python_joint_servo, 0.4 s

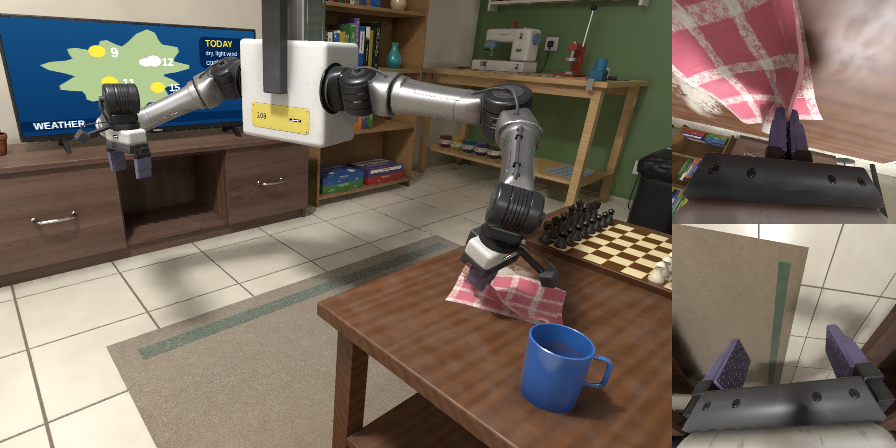R joints 54 41 -50 121 73 -115 67, 438 -200 129, 0 0 -100, 0 -100 0, 94. L joints 64 90 -86 78 105 -87 52, 315 666 45, -26 -24 -94, 90 -41 -14, 2. Torso joints 66. Camera 1085 820 437, -79 -49 -37, -54 84 4
right.servo_j([0.935, 0.717, -0.868, 2.114, 1.270, -2.007, 1.161])
right.gripper.move(0.094)
left.servo_j([1.116, 1.569, -1.494, 1.358, 1.835, -1.516, 0.901])
left.gripper.move(0.002)
torso.move(0.066)

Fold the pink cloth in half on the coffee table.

left.servo_j([1.116, 1.524, -1.485, 1.368, 1.733, -1.568, 1.135])
left.gripper.move(0.000)
